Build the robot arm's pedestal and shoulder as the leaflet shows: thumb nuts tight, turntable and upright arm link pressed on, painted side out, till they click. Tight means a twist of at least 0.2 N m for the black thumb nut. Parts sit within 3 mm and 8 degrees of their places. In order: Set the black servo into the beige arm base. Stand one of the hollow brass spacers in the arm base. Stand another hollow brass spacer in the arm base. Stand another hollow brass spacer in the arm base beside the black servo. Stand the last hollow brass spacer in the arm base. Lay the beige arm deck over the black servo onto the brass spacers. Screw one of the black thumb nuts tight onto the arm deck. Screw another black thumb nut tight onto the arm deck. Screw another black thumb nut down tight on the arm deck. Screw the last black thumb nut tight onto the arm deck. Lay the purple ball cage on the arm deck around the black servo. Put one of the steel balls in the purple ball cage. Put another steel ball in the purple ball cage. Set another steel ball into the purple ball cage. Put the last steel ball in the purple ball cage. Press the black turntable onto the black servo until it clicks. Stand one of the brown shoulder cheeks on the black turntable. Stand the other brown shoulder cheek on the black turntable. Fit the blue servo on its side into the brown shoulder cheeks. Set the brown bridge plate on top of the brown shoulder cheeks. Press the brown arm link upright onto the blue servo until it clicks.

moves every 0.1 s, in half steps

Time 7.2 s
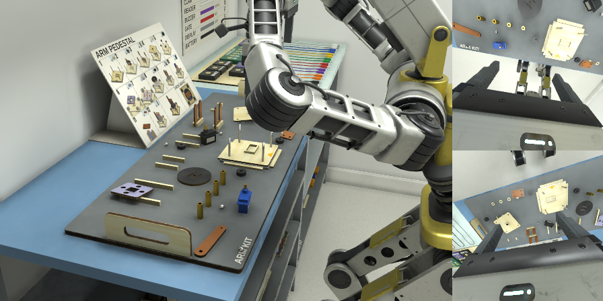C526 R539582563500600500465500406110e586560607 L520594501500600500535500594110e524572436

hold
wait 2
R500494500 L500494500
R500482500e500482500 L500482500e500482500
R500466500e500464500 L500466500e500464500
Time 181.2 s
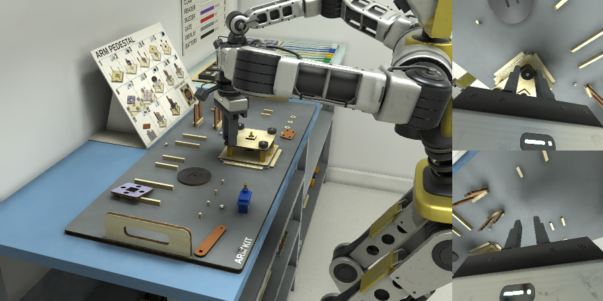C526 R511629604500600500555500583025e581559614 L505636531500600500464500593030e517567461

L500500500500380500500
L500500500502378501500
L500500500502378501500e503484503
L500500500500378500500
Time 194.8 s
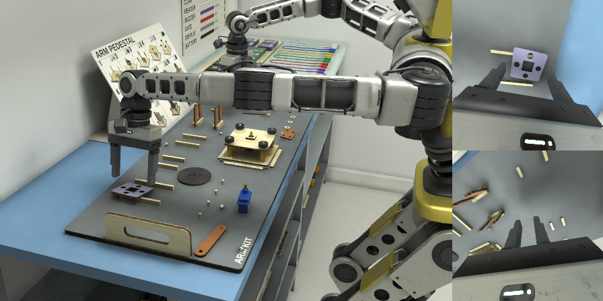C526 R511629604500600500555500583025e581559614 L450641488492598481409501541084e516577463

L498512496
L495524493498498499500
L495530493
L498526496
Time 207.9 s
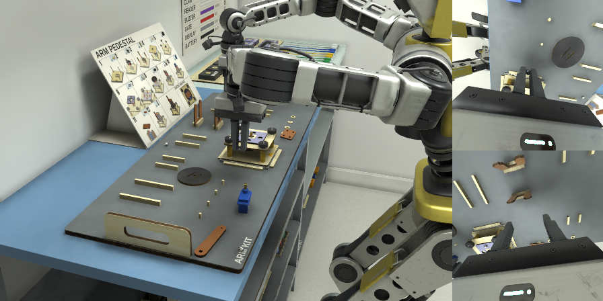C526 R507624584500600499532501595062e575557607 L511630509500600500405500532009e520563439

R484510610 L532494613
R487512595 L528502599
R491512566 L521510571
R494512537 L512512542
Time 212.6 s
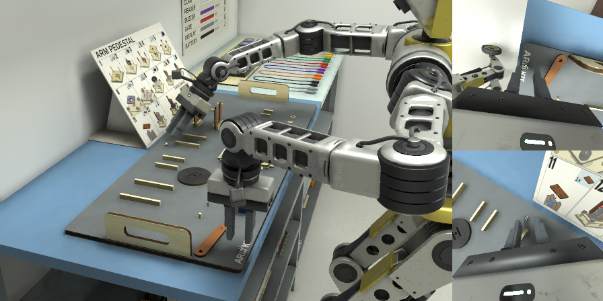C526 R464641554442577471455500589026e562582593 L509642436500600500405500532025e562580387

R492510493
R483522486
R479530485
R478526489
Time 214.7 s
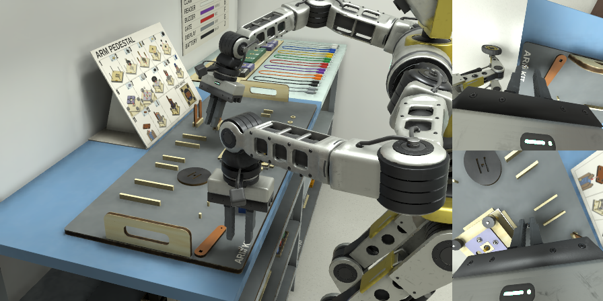C526 R495630546475596488421487559010e565562595 L509642436500600500405500532025e562580387

R604492487523460470500
R597498486516464472500
R586504487514470475500
R563508491509480484500
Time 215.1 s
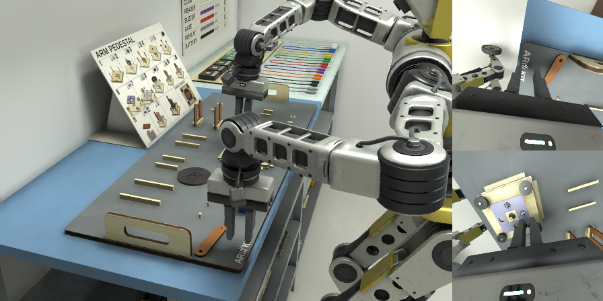C526 R515630544496600499407497536010e566557595 L509642436500600500405500532025e562580387

R541510493504490493500
R520508496
R507504498500500497500
hold
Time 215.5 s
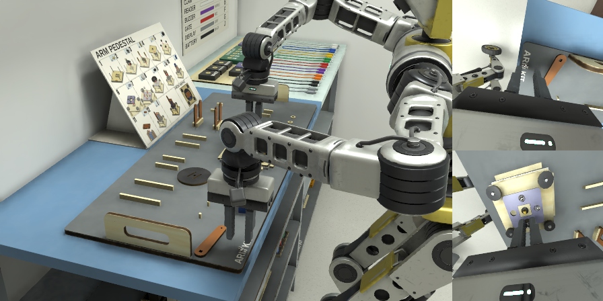C526 R521631543500600500405500532010e567557595 L509642436500600500405500532025e562580387

hold
hold
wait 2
R501506498 L504512498
R500514497 L505524497
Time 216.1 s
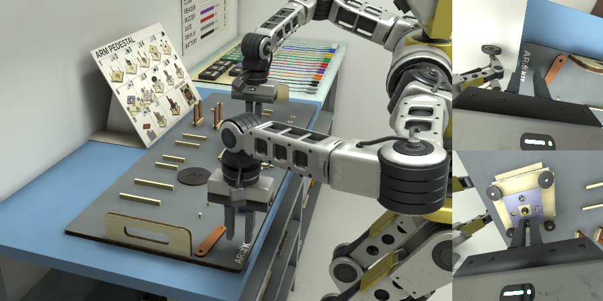C526 R521632542500600500405500532010e567558595 L509643436500600500405500532025e562580387

R500516497 L505530497
R498514499 L501530498
R500508500 L500518500
R500502500500500500514 L500506500500500500475
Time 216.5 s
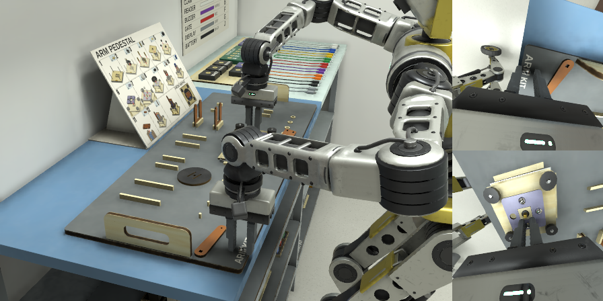C526 R521635542500600500405500532010e566559595 L510648435500600500405500532025e562580387

R500500500500500500509
hold
hold
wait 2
R500498500 L500498500
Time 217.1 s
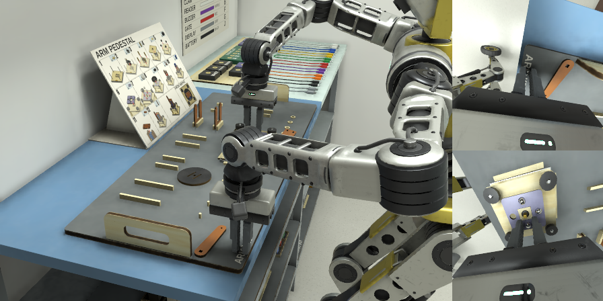C526 R521635542500600500405500532019e566559595 L510648435500600500405500532010e562580387

R500486500 L500490503
R500474503500500500505 L502478510
R497470516500504500500 L505464534500496500500
R491472535500512500504 L507454562500488500500
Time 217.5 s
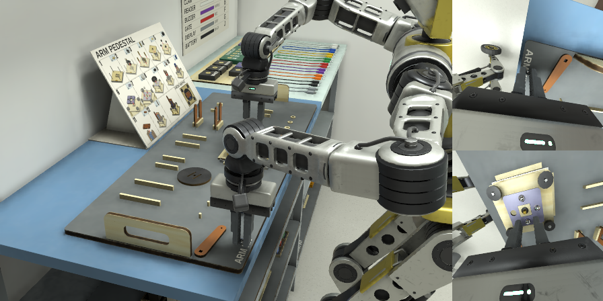C526 R521630543500600500406500533024e567557595 L511644438500600500405500531010e561580388

R484476558500534500500 L512452590500476500500
R480480575500552500509 L516456609500466500500e428466541
R476484585500564500500 L517462618500462500500e417458553
R475488590500570500508 L519468619500460500500e414454569
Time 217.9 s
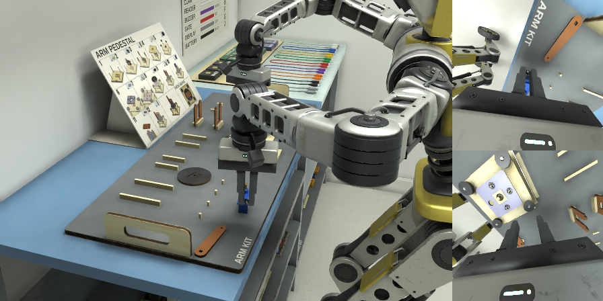C526 R517626556500600500418500557037e572555602 L513635457499600499401499513009e546573396

R476492593500572500500 L520474620501458498500e417456581
R476492593502572501509 L519476622501458498500e422458591
R476494593502572501500e515496516 L516478622503458500500e428462602
R477498591500572500508e511500512 L517482624502458501500e436466608
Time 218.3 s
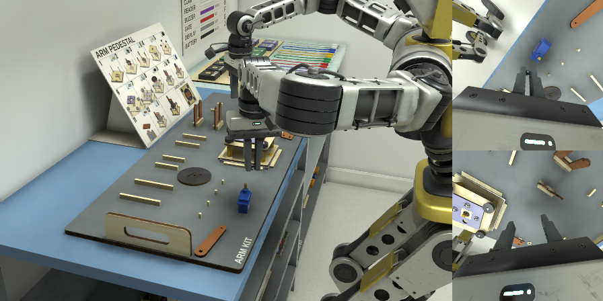C526 R511624578500600500465500594054e576555607 L518629486500600499402500479009e530564416

R477500591500572500500 L517486624502458501500e446470617
R477506591500570500507 L519492625500458500500e456476621
R476510585500564500500 L517496624500458500500e468482623
R479512577502554501500 L519500622503460500500e479490622
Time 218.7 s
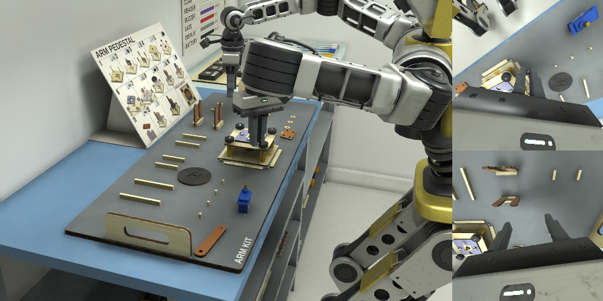C526 R506625597500600499516501599069e576557609 L521627512500600499413499450009e520559442

R484512558503534500500 L517508615503466500500e488500614
R490512536500516500500 L515516602502474501500e496506602
R496510517500504500500 L511520573502484501500e501508575
L506520542
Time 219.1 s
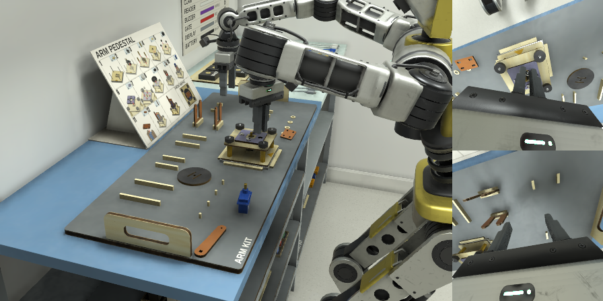C526 R504627606500600499532501595069e575560609 L525630534500600500424500434009e519559464

R500498500 L501514517
hold
hold
hold
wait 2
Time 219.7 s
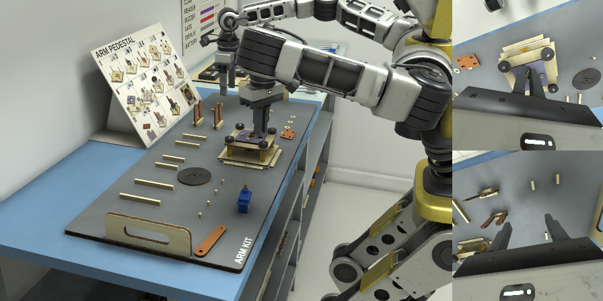C526 R504627606500600500532500595069e575560609 L525631536500600500425500434009e519560466

hold
L500506500
L500512497
L500516497
L500514500
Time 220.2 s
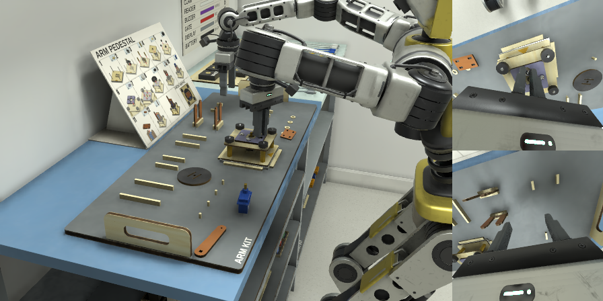C526 R504627606500600500532500595069e575560609 L525633536500600500425500434009e518561466

hold
L500502500500500500514
L500500500500500500509
hold
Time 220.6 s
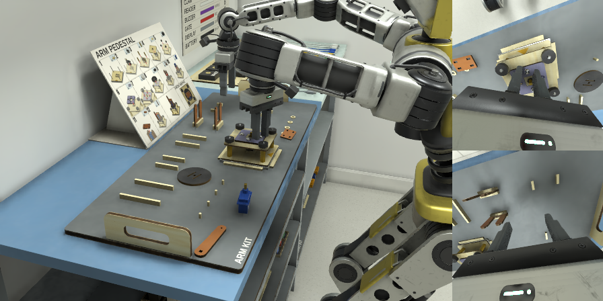C526 R504627606500600500532500595069e575560609 L525634536500600500425500434018e518562466

hold
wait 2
L500498500
L500488500
L498478499500500500505
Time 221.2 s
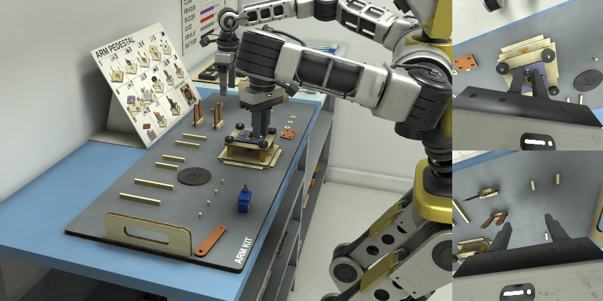C526 R504627606500600500532500595069e575560609 L525633536500600500425500434018e518561466

L489474491
L473476482500498500515
L446482464500496500500
L423488449500494500522
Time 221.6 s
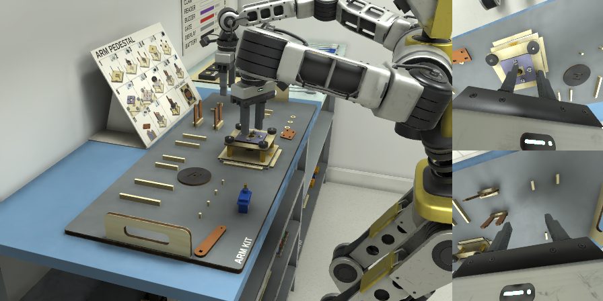C526 R504627606500600500532500595069e575560609 L517628530500600500426500433052e518560461

L406500437500492500500
L400510432500490500522
L399522431500490500500
L402532433500490500514
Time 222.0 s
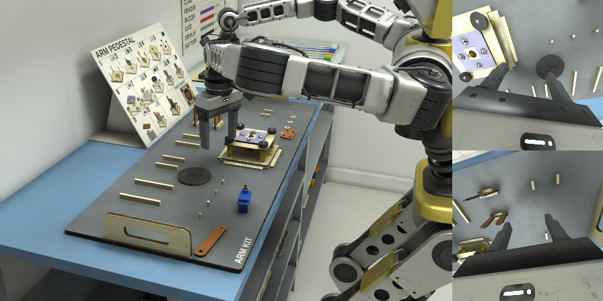C526 R504627606500600500532500595069e575560609 L496631516500600500431500428095e518563449

L417544444499492502500
L433550455499494502500
L458546472
L481534486500498500500
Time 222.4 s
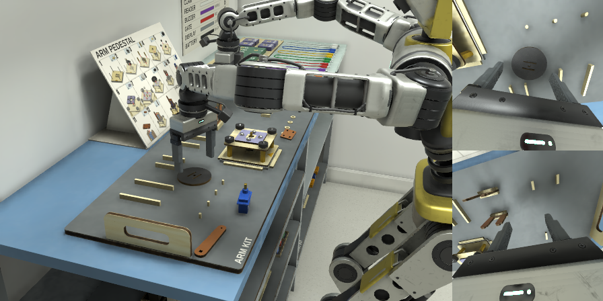C526 R504627606500600500532500595069e575560609 L484641508500600500434500425096e517570446

L494516495
L497504500500500500504
L499500502
L502500501500500500497
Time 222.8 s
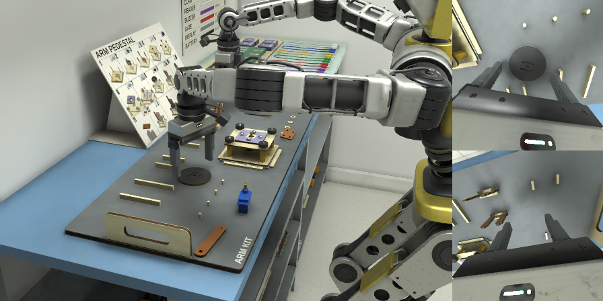C526 R504627606500600500532500595069e575560609 L483642507501600500434500425098e517571446

hold
L500500500
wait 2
L501512498500498500500
L501524498500496500500e499502504
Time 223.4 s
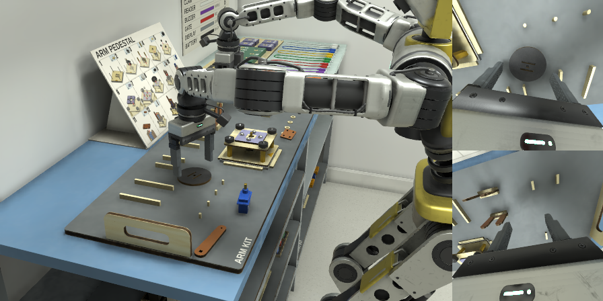C526 R504627606500600500532500595069e575560609 L483643507500600500434500425097e517571446

L501532498e499506504
L500528500
L501518498
L500506500502500501473
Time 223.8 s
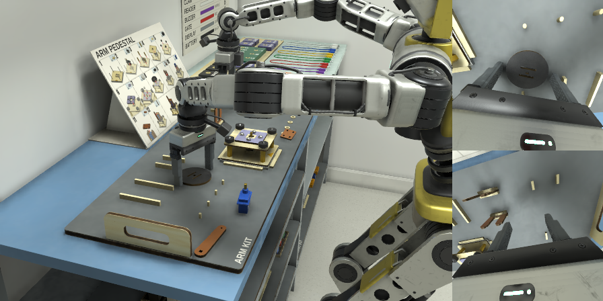C526 R504627606500600500532500595069e575560609 L483649507501600500435500424097e517573447

hold
hold
hold
L500496500
L502484501
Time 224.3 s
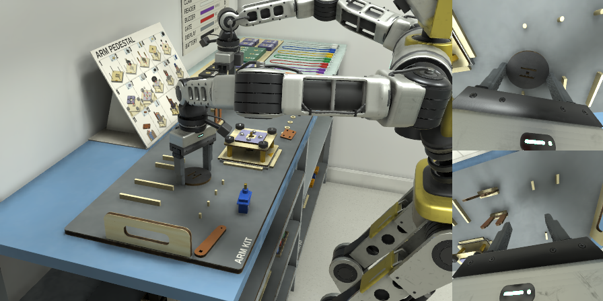C526 R504627606500600500532500595069e575560609 L483648507500600500435500424082e517573446

L505466504500498500500
L520442517500490500500
L538424533498484499500
L562424554498478499500
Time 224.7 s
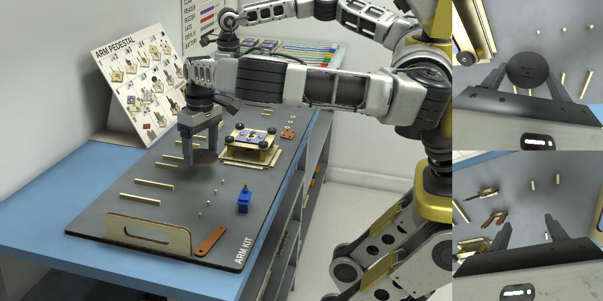C526 R504627606500600500532500595069e575560609 L489635512500600500442500419082e517567446

L579438568500474500500
L589456577500472500500
L592472580498470499500
L589490577498472499500
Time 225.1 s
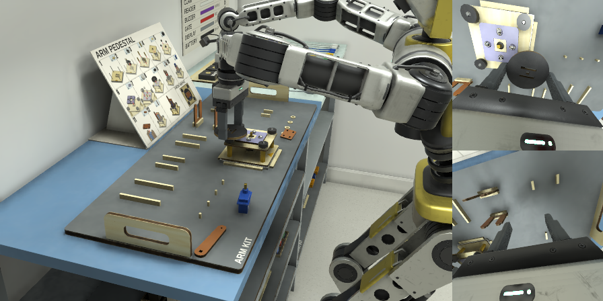C526 R504627606500600500532500595069e575560609 L508627528500600500460500408082e518560456

L580504569500478500500e508484565
L557512550500486500500
L533514529
L514510512501498498500
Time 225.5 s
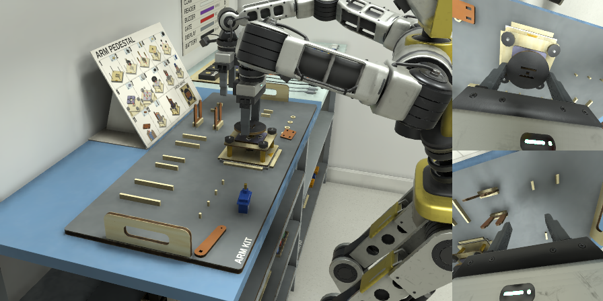C526 R504627606500600500532500595069e575560609 L518629537500600499468499405082e519558467

L505504504
hold
hold
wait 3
L500508500
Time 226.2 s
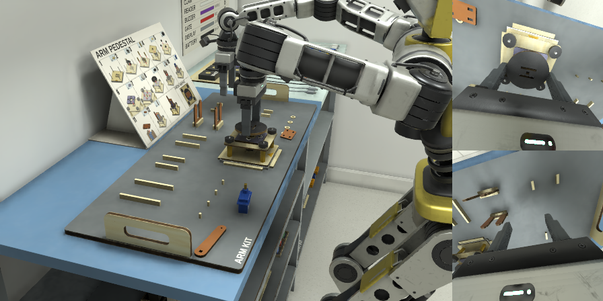C526 R504627606500600500532500595069e575560609 L519629538500600500468500405082e519559468

L501514498
L503516500
L500512500
hold
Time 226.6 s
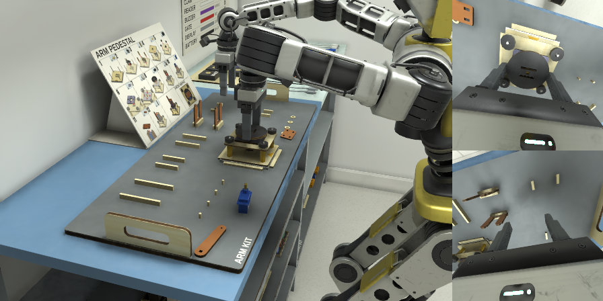C526 R504627606500600500532500595069e575560609 L519632538500600500469500405082e519560468

hold
hold
L500502500
L500506500
L500508500
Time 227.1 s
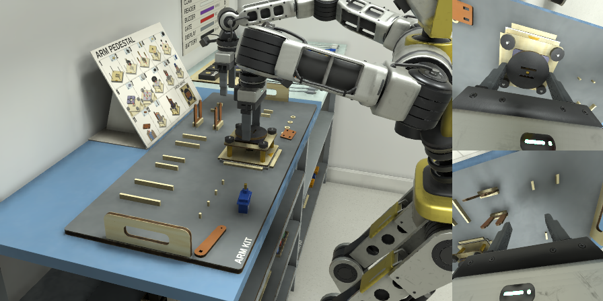C526 R504627606500600500532500595069e575560609 L519632538500600500469500405082e519560468

L500510500
hold
L500508500500500500500
L500506500
L500502500
L500500500
L500498500
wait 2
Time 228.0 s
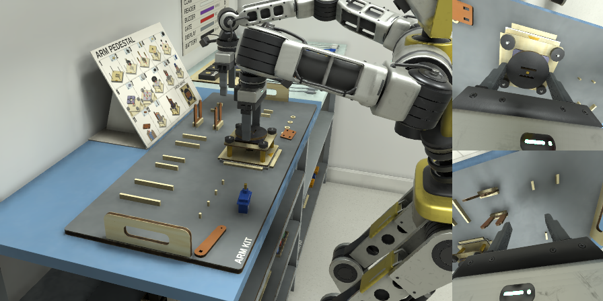C526 R504627606500600500532500595069e575560609 L519632538500600500468500405082e519561468

R495500490
R491498477 L500500500
R485496453
R480494435 L500502500500500500514
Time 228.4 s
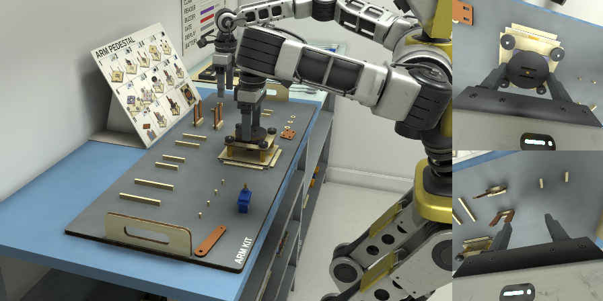C526 R502627601500600500532500595069e573560606 L519632538500600500468500405082e519561468

R475496425 L500500500500500500513
R475498428 L500500500
R482504447
R491508468 L500498500
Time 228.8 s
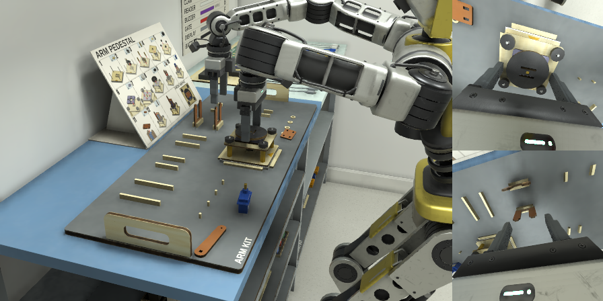C526 R497627586500600500532500595069e568560599 L519633538500600500468500405095e519561468

R496506486 L500490500
R498502496 L500482494500502500503
L497478476497506500500
L492478454494512500488
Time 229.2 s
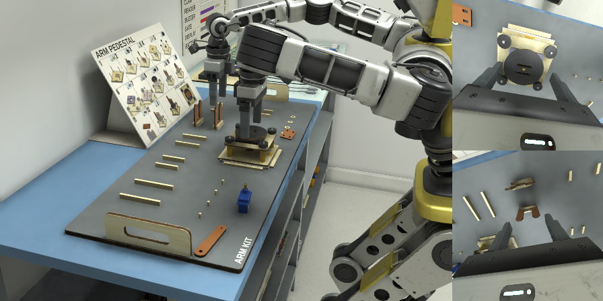C526 R497627585500600500532500595069e567561598 L519629535500600499466499406095e519559466

L488482429489528501500
L485486410483542501491
L483490401477550499500
L483492398474554496491
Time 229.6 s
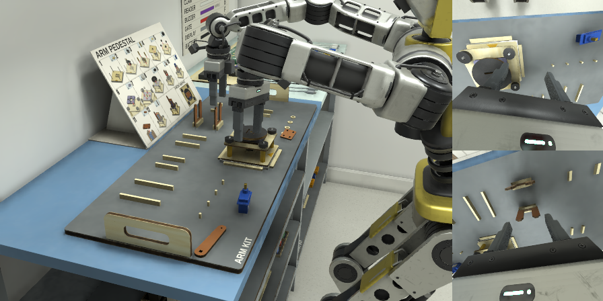C526 R497627585500600500532500595069e567561598 L515626515498599486438488422066e519557454

L484494396474556493500
L484496396472554492491e509492450
L483498398472554489500e512490450
L483498398474554488491
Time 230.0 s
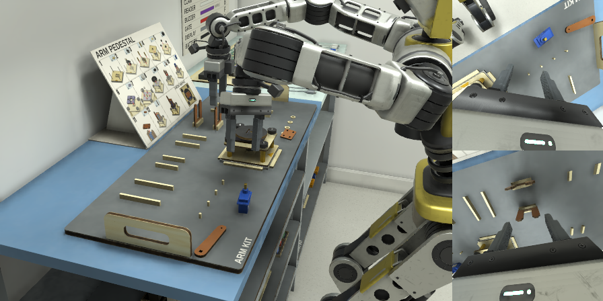C526 R497627585500600500532500595069e567561598 L512625493495595469412481456048e521555442

L483500398473552485500
L483500398472552484491
L483502398469550481500
L484502399470548479494
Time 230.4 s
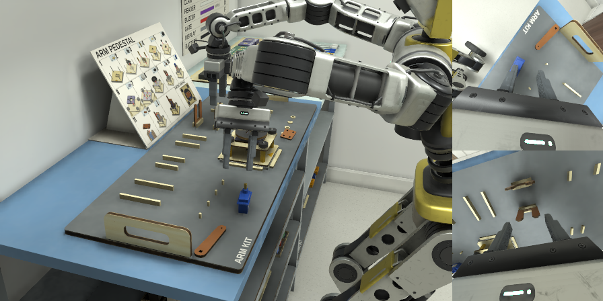C526 R497627585500600500532500595069e567561598 L508625471492588452401488495033e524557431

L485504405476542479500
L485508413480534483500e521506455
L490510436486520488500
L493508459494508495500
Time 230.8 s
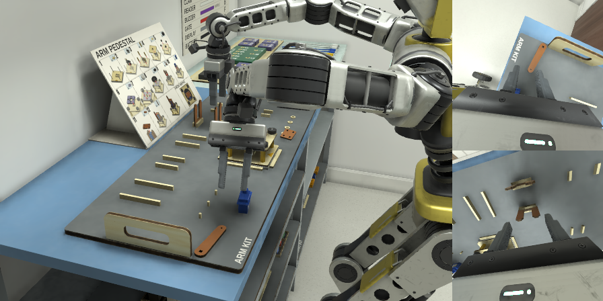C526 R497627585500600500532500595069e567561598 L506627455490582444401500517033e528559421

L496506480
hold
hold
hold
hold
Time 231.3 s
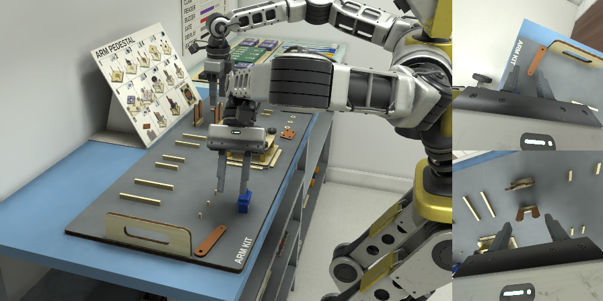C526 R497627585500600500532500595069e567561598 L505628454490582444401500517033e529559419

R499508502
R499520502
R499532502
R497538500
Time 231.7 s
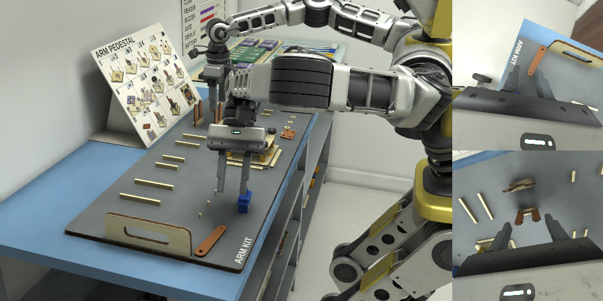C526 R497632585500600500532500595069e566563598 L505628454490582444401500517033e529559419

R500534500
R500524500
R500512500
R500504500500500500473
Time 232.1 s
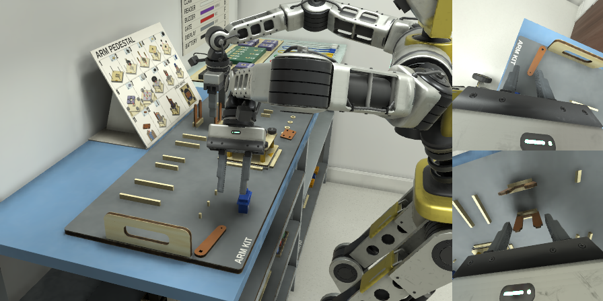C526 R497636585500600500532500595069e566566598 L505628454490582444401500517033e529559419

hold
hold
R500500500
hold
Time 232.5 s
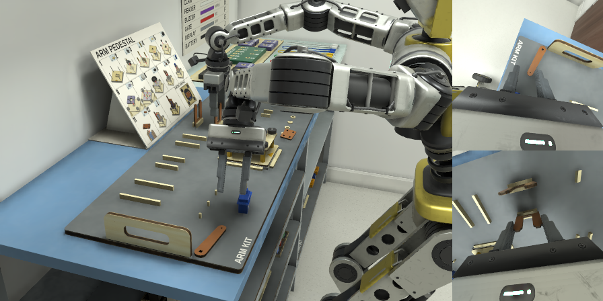C526 R497636585500600500532500595055e566566598 L505628454490582444401500517033e529559419

hold
R500498500
R500486500
R500472500
R501460496
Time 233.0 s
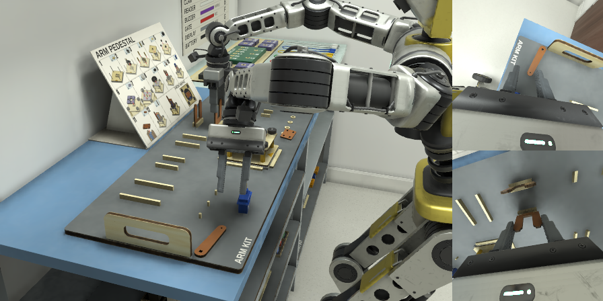C526 R497634585500600500532500595055e566564598 L505628454490582444401500517033e529559419

R506454487
R516444463
R528442437
R540448411e513444488
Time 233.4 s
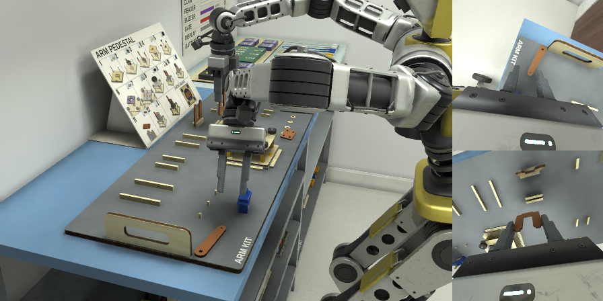C526 R501621575500600500532500595055e568556598 L505628454490582444401500517033e529559419

R546458395
R550468387
R551478386
R549490392
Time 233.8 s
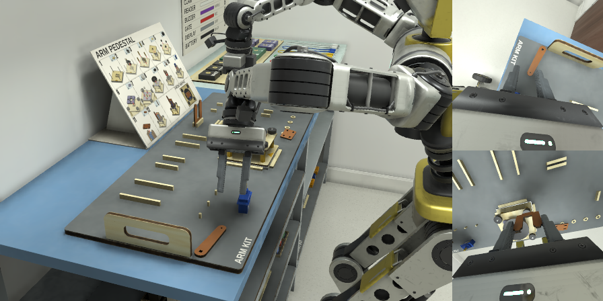C526 R512615551500600500532500595055e570547593 L505628454490582444401500517033e529559419

R541502406
R528510434
R517512462
R507508482
